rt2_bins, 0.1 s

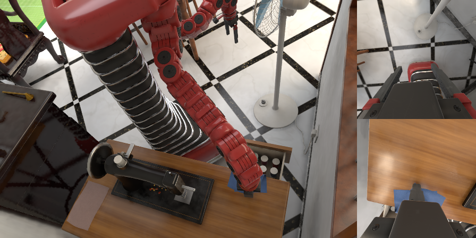R 97 -739 753, 0 0 -100, -83 56 0, 0. L 500 62 774, 0 0 -100, 0 -100 0, 80. Camera -41 -1014 1811, 3 58 -81, 88 -40 -26

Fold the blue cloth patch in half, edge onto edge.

0 128 128 128 127 128 129 246 128 128 128 128 128 128 0
